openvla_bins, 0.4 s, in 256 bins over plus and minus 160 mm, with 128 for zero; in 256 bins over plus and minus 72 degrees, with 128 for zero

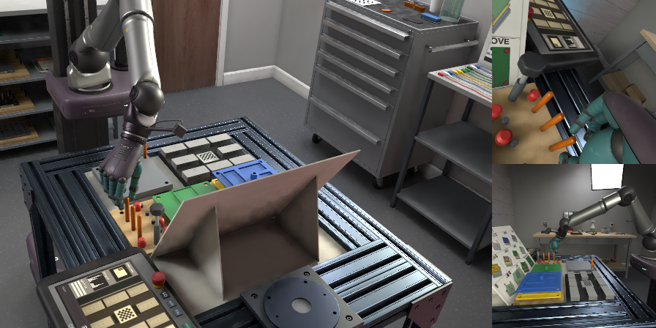R -274 83 1173, -10 84 53, -38 46 -80, 15, tips 14 26 124, 15 67 125, 7 44 74, -10 40 66, -21 39 60. Base. Camera 1643, 9 -84 -53

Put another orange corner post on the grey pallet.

128 128 128 128 128 128 23 129 132 128 128 125 128 128 128 128 128 128 128 128 128 128 128 128 128
